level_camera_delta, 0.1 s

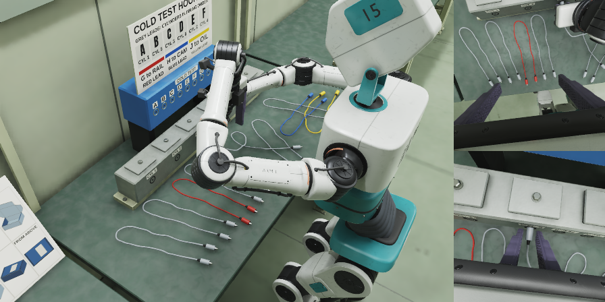R -69 1024 1178, -35 91 23, 56 0 83, 29. L 11 790 931, 0 100 0, 56 0 83, 128. Base. Camera 1103, 1 68 73, 100 -1 0

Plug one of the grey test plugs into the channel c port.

R506490497
